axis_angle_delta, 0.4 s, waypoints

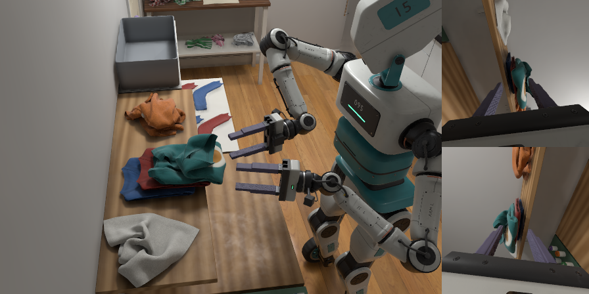R 572 -17 1162, 100 7 -5, -5 5 -100, 66. L 597 113 1157, 91 -41 0, 0 0 100, 70. Base. Camera 910 889 2006, -23 -71 -66, -95 31 0

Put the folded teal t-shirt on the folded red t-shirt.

right position: 0.8 1.3 0.4; rotation: -0.63 -0.74 0.22 3.9; gripper: 7.0
left position: 0.2 -0.3 0.0; rotation: -0.06 -0.09 -0.99 0.6
base: 0.0 0.0 0.0
